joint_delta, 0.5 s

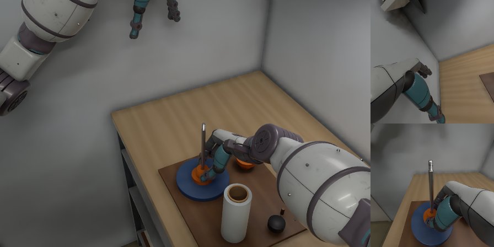R joints 107 35 -103 96 114 -33 0, 666 73 56, -41 32 -85, 62 79 0, 16, tips 22 33 153, 23 84 154, 9 56 79. L joints 79 42 -17 106 46 -106 24, 762 347 341, 0 0 -100, -100 0 0, 119, tips 21 13 152, 30 -130 154, 6 -130 154. Torso joints 454. Camera 192 -350 767, 52 54 -66, 71 -71 -2

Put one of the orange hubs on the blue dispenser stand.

R490492515480531468444503t500497500i500502500m500500500 L498500500500500501500500 T501
